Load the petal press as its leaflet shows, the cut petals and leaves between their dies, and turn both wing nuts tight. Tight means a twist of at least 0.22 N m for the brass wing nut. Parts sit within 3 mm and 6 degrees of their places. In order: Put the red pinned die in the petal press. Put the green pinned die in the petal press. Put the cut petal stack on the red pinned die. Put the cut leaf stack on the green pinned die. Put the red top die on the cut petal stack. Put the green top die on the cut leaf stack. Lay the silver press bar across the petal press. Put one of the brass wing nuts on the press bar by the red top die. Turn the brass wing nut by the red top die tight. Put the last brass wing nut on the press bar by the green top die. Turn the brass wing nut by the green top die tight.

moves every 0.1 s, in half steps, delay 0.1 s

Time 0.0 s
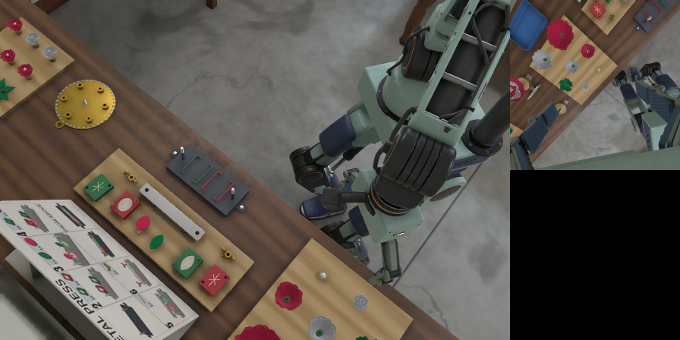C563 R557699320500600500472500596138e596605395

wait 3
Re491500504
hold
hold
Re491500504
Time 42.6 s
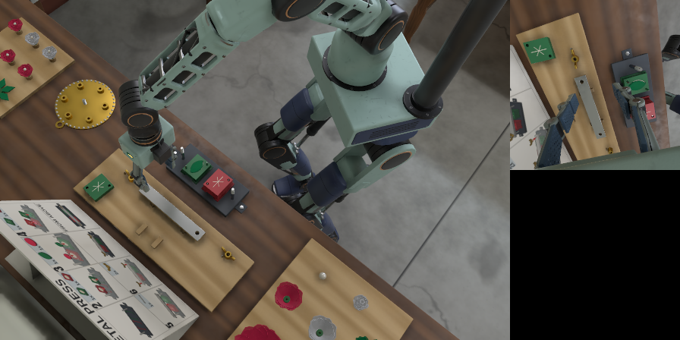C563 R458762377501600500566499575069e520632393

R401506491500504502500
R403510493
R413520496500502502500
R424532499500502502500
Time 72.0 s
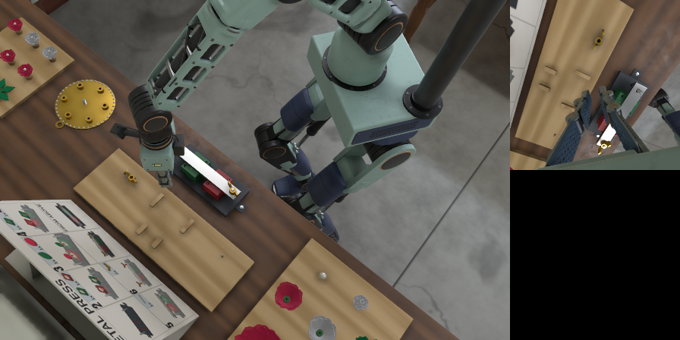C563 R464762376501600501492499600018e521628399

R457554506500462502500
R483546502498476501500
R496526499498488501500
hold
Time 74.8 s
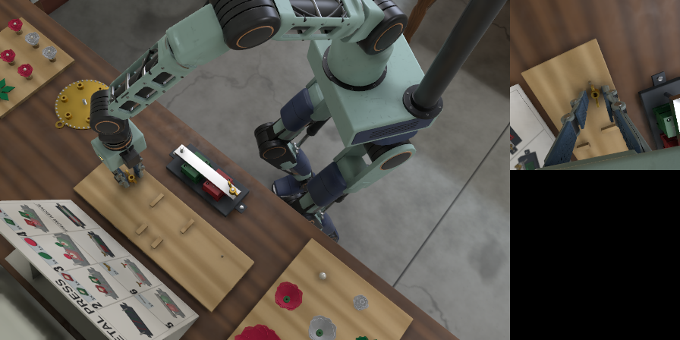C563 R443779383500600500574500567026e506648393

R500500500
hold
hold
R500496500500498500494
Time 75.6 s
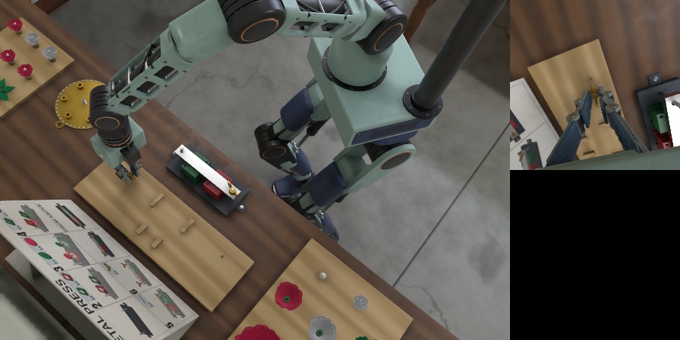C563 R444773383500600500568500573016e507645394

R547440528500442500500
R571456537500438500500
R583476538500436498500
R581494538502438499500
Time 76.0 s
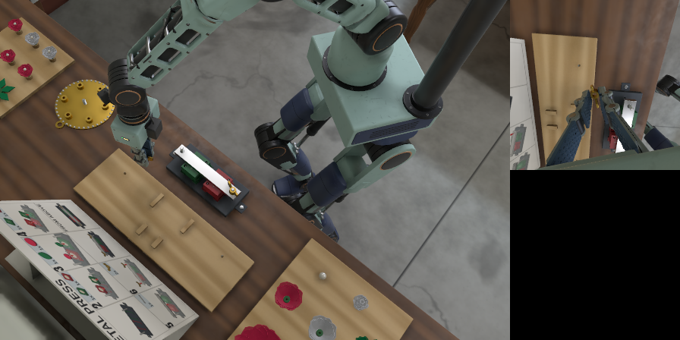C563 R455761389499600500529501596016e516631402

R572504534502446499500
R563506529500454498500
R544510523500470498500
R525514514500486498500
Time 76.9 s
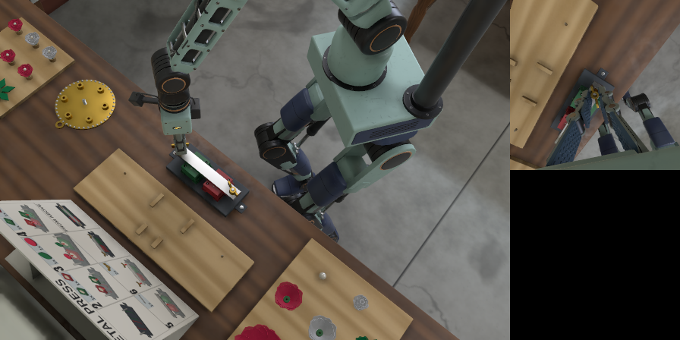C563 R473764398500600500487500599016e522622411

R501502504
R503504505
R502508500
R500510500
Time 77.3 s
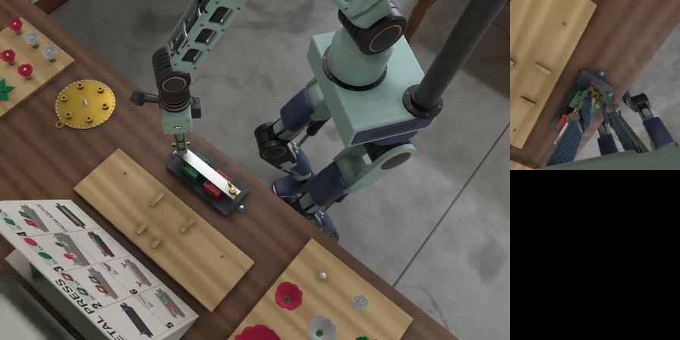C563 R473764398500600500487500599016e522622411

R500510500
R501508502
R500510500
R500512500
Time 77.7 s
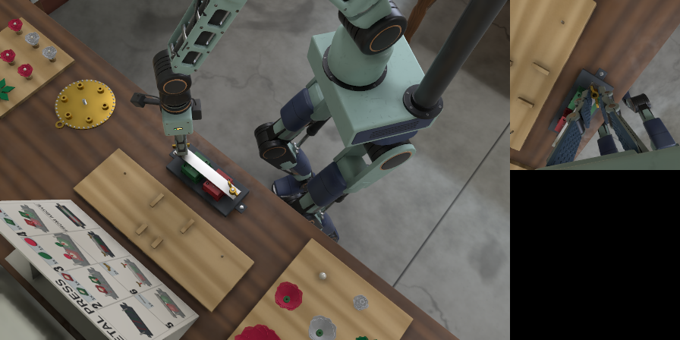C563 R473766398500600500487500599016e521623411

R500510500
R500508500
R500500500
hold
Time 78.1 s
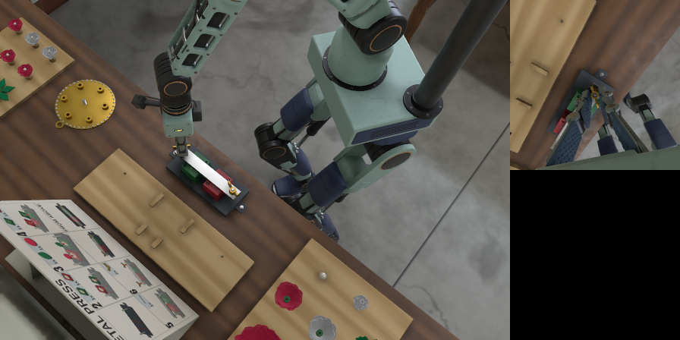C563 R473768398500600500487500599016e520624410

hold
hold
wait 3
R500502500500506500500
R500502500500546500500
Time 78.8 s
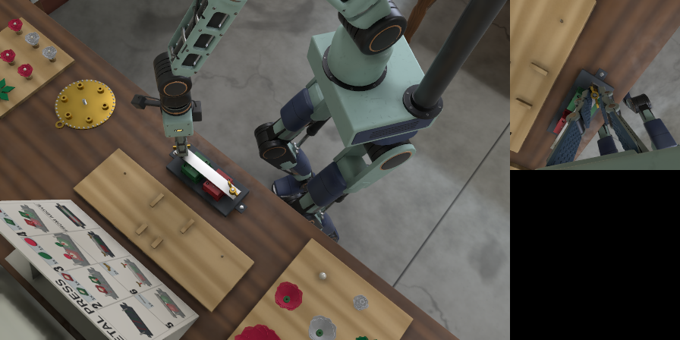C563 R473768398500600500488500599016e520624410

R500502500500588500500
R500502500500606500500
R500502502500600500514
R500502502500562500511
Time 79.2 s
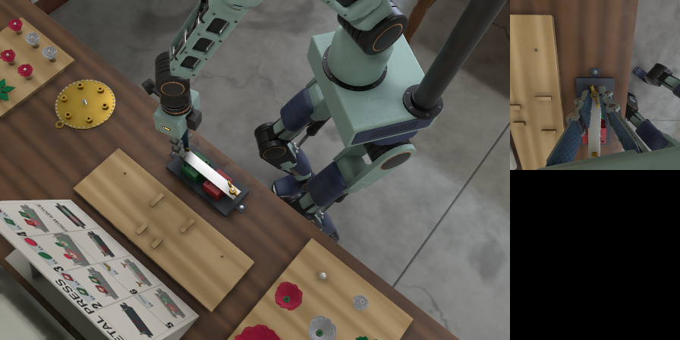C563 R473768398500600500549500587016e521624406

hold
hold
R498500501500500500500
R480498516
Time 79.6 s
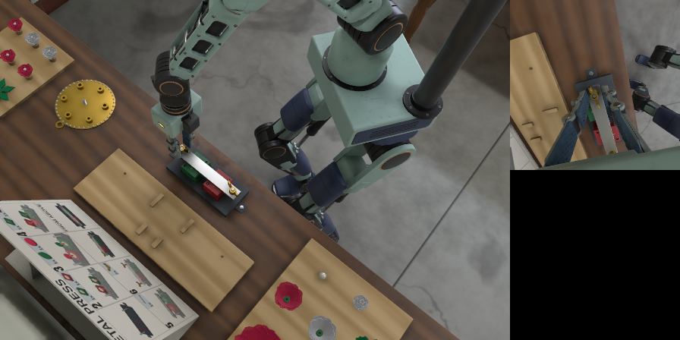C563 R473768399500600500564500576027e522625403

R462496530
R460498532
R476500525
R507500530
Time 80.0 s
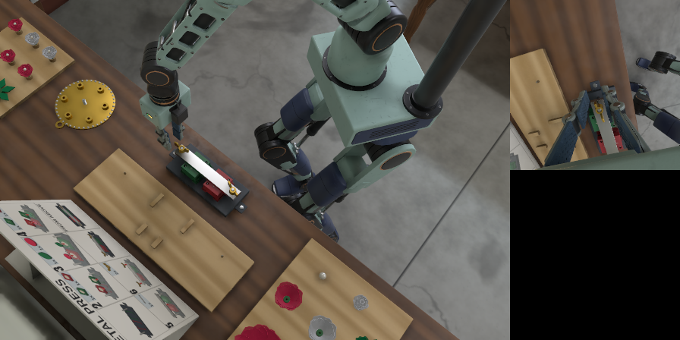C563 R467768404500600500565500576027e519626406

R534498537502500500473
R560498516
R568500481
R550502454
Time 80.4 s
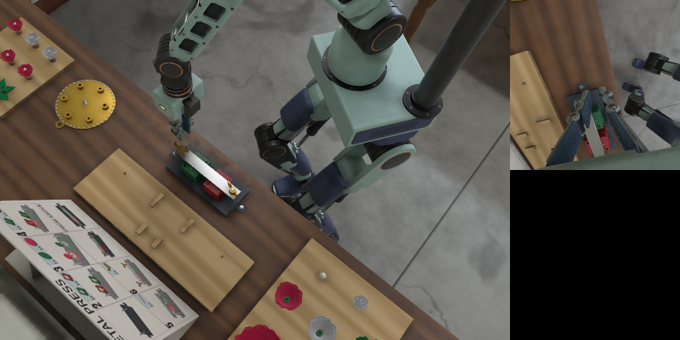C563 R476767409500600500565500576009e521623409

R526502444500500500500
R509502461
R503500486
hold
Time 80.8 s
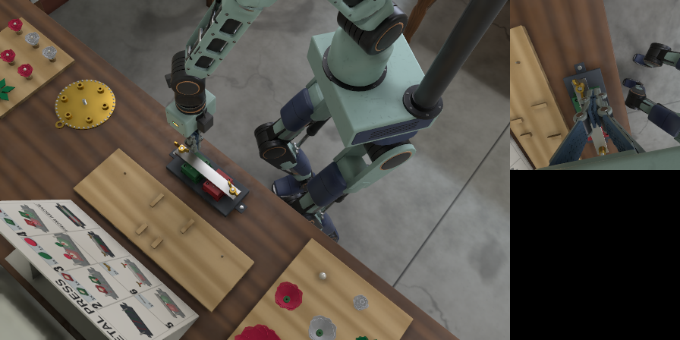C563 R481768400500600500565500576000e526622404

hold
R490500473500486500500
R475500449500474500500
R455502454500470500500
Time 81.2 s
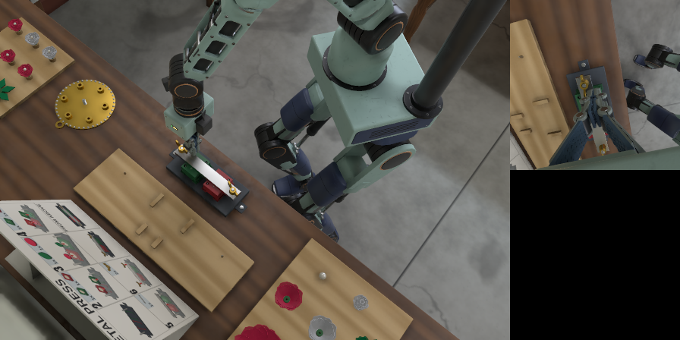C563 R479767396500600500559500581000e526623403

R438502477500470500500
R439502514500468500500
R453500542498468501500
R486498560498470500500
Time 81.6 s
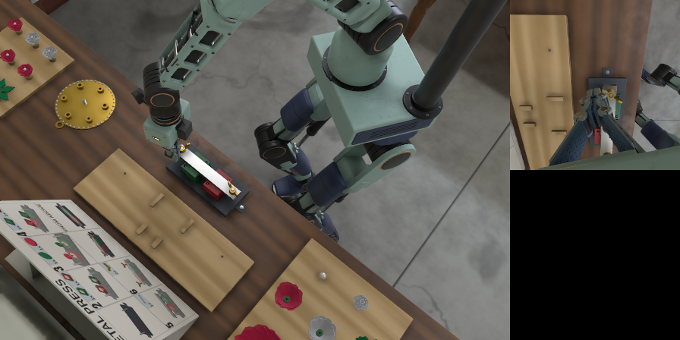C563 R468768394501600501538499592000e520627402

R514496563500470500500
R546498548500470500500
R565500522500470500500
R561500484502470500500
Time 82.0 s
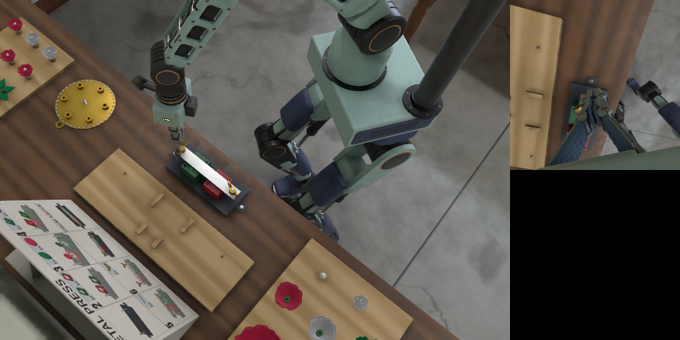C563 R472767405500600500517500599000e519624411

R547500456502468500500
R519500439500470498500
R486502437500470498500
R455500454500470500500
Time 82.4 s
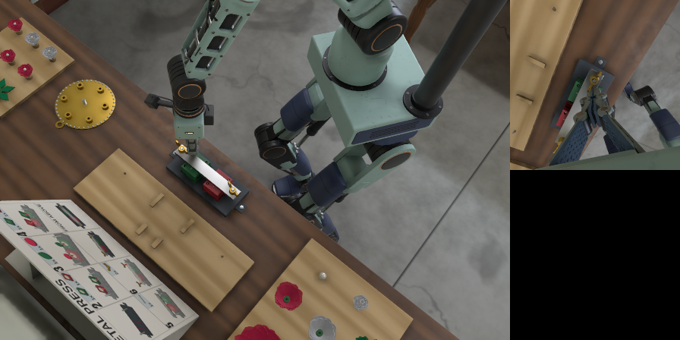C563 R479767395500600500493500600000e523622409

R437498479500468500500
R435498513498468500500
R450502546498470500500
R479502563498470501500
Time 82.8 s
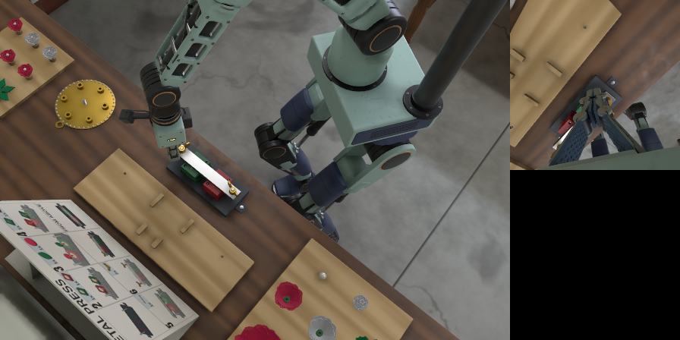C563 R467767394501600501470500595000e518626409

R508502563500470502500
R542502547500470502500
R565502522500470500500
R566502491502470499500
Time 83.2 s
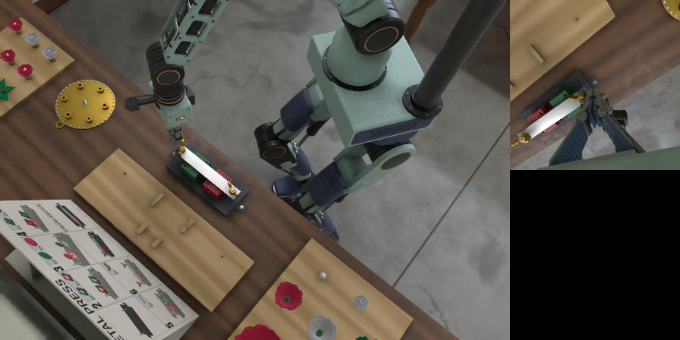C563 R471768405499600500449500586000e516624418

R552502461502470499500
R524502442500470498500
R494500437500470500500
R460498451500470500500
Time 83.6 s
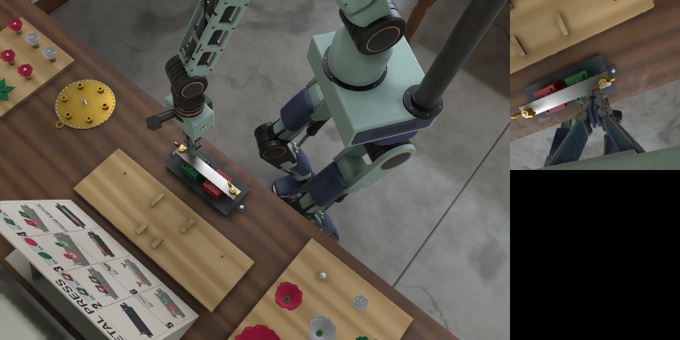C563 R479768396500600500430500572000e520622416

R439498471500468500500
R435498507500470500500
R446500537498470500500
R474498558498470500500
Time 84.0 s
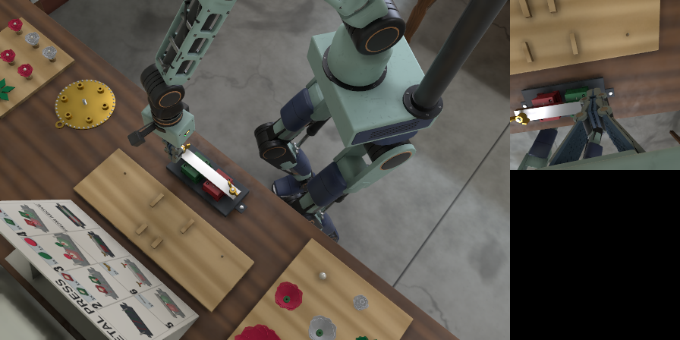C563 R467767393500600501416499554000e515626415

R507500565500470500500
R539500550500470502500
R559500530500470500500
R565502495500470500500
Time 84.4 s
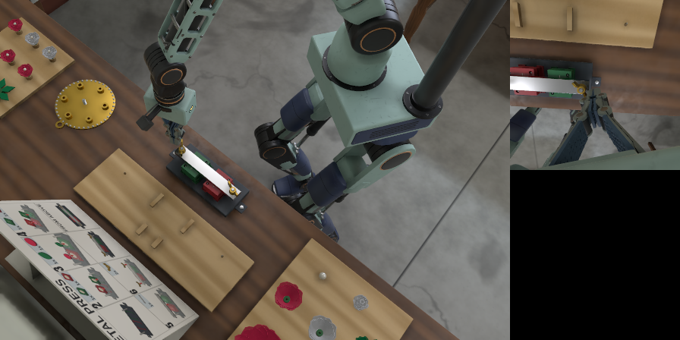C563 R471767404499600500405500532000e514625424

R559508467502470499500
R527504445502470499500
R493502435500470500500
R463502448498470500500
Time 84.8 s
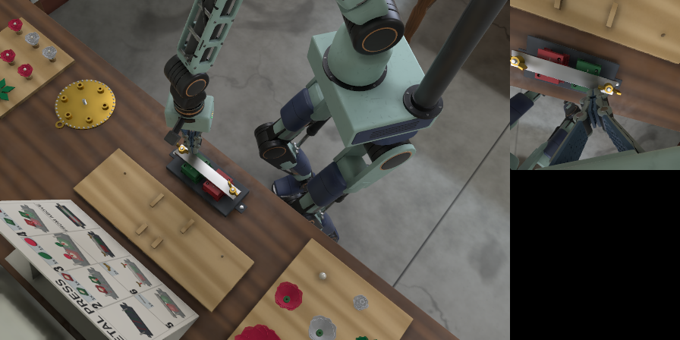C563 R479768397500600501400500510000e518622422

R445502471498470500500
R434502503500468500500
R439500531500470500500
R473498553500470502500
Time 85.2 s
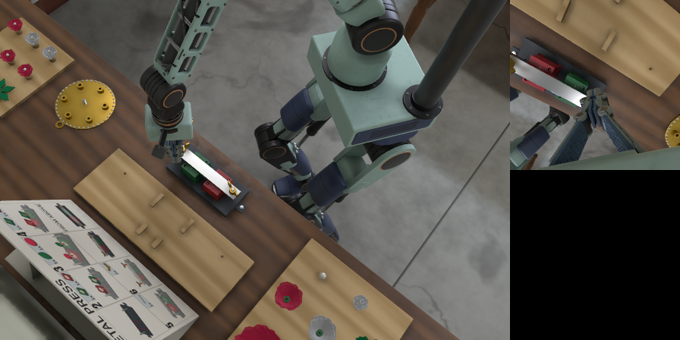C563 R468768393500600501401500486000e512627422

R503496558498472501500
R512498538500482500500
R505500515
hold
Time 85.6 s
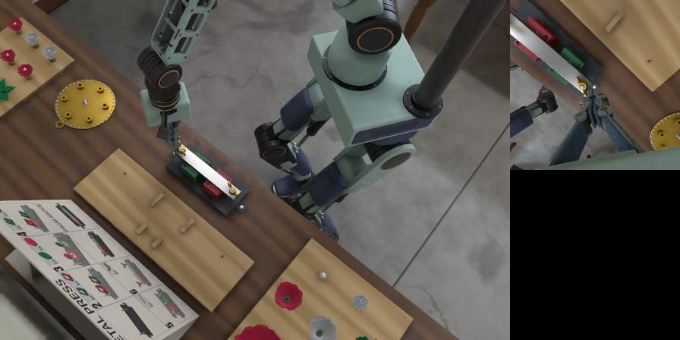C563 R467768402500600500405500470000e511627430

hold
R495502511
R493502523500500500529
R506500526
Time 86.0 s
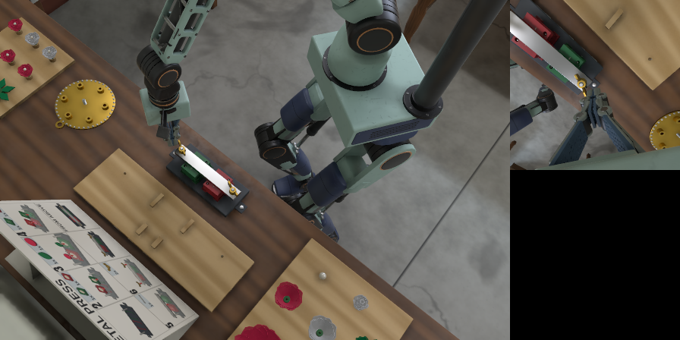C563 R466768404500600500405500470000e511627431

R526500521
R523500506
R513500487
R512502466
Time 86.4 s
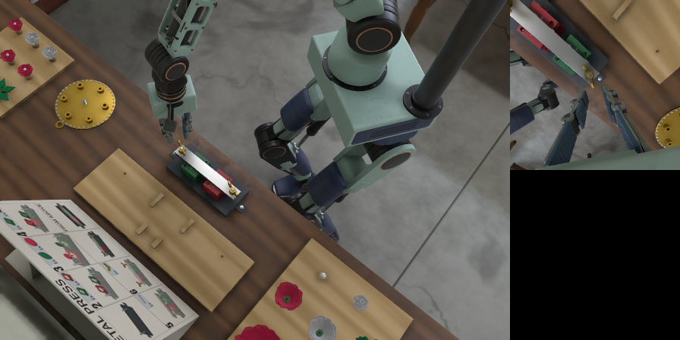C563 R470768406500600500405500470029e512626433

R514502456
R513500462
R508498475
R505498489
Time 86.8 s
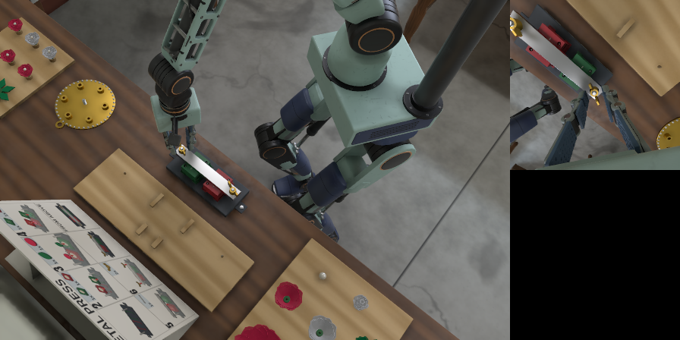C563 R473768399500600500405500470029e513626428

hold
hold
R500500500500500500480
hold
hold
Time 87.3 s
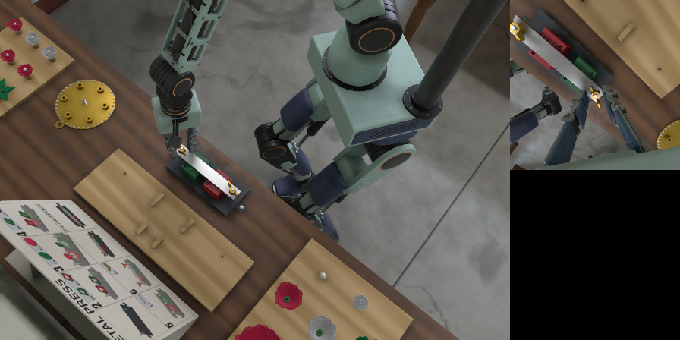C563 R473768398500600500405500470028e513625427

hold
hold
hold
R500500500500522500500
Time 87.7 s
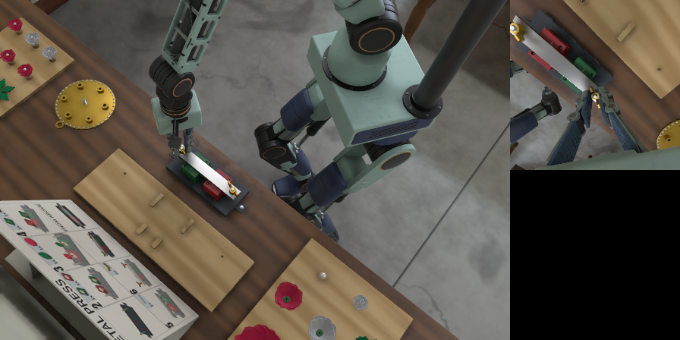C563 R473768397500600500405500470015e513625427

R501500502500560500504
R501502502500588500500
R501502502500596500500
R502502500500594500500
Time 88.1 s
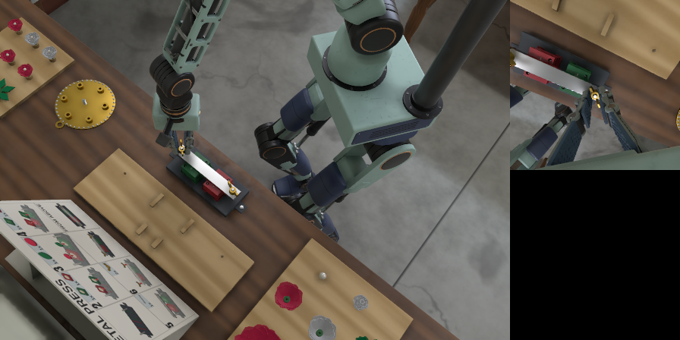C563 R473768398500600500400500509015e514625423

R502502500500594498500
R502502500500594498500
R502502500500594498500
R502502500502596500500
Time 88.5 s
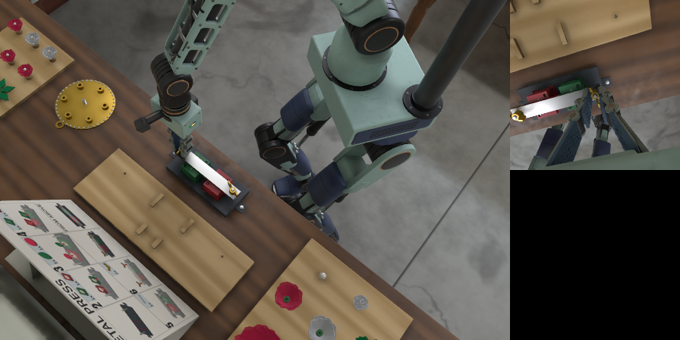C563 R473768398500600500431500572015e517624417

R502502499502596500500
R500502498500594500500
R500502498498594500500
R500504498500596500500
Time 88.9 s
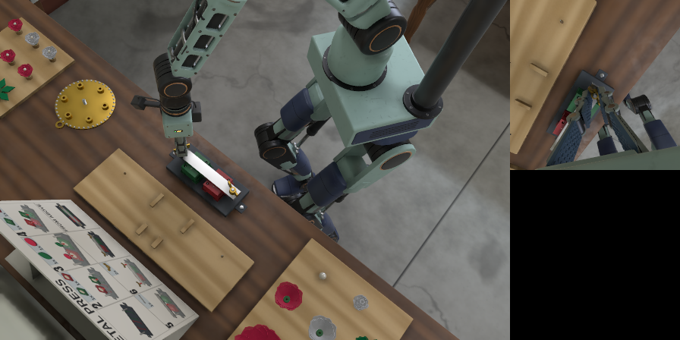C563 R473768398500600500496500600015e519624410

R500504498500596500500
R500504500500594500500
R502504500500596500500
R502504500500594500500e514512458
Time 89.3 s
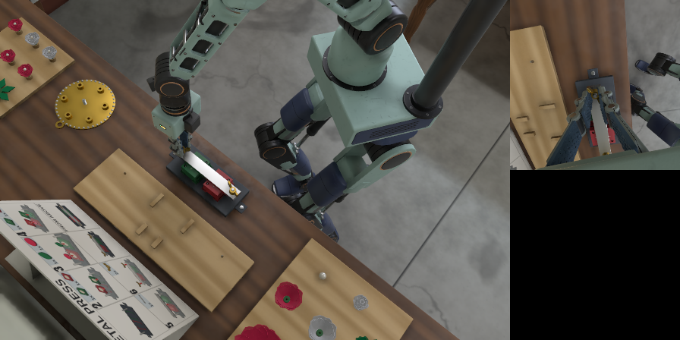C563 R473768399500600500563500578015e522625403

R500504500500596498500
R500504500500582498500
R500504500500556500500
R502504500500538500500
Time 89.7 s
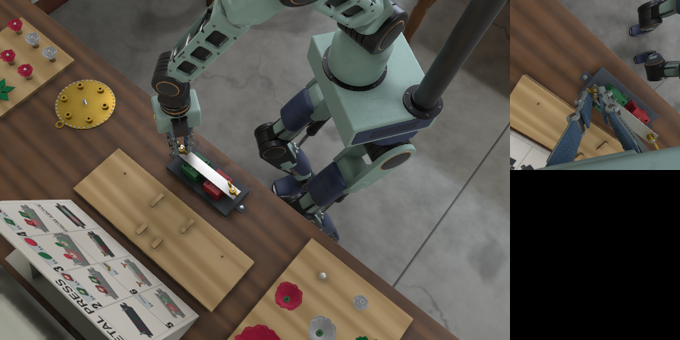C563 R473768398500600500598500521015e525627395

R502504500502534500500
R500500500500488500500
hold
hold
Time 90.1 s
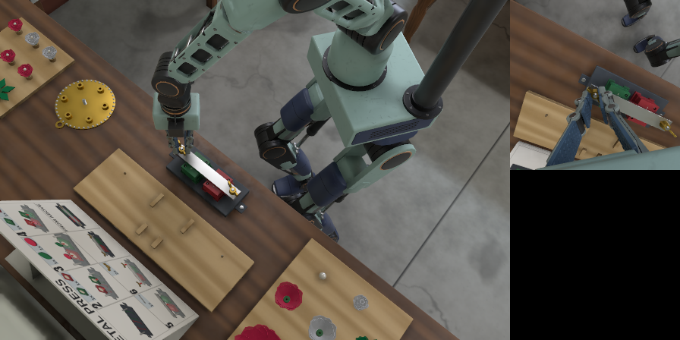C563 R474768398500600500600500508015e525627394

hold
hold
R500500500500498500520
R500498500502498500500
R502480499502496500500
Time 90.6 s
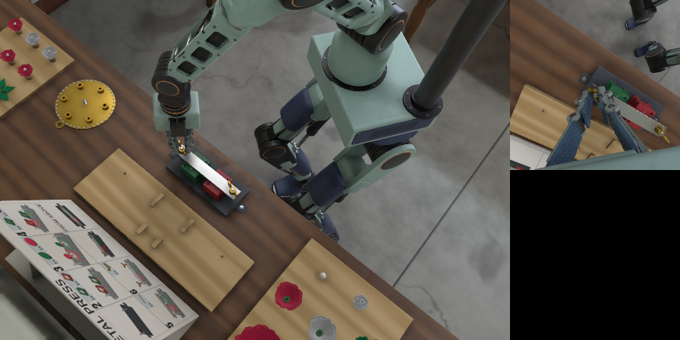C563 R474768398500600499599500513015e525627395

R505464495500490500500
R512466493500466500500
R518480486500440500500
R521490480500430500500
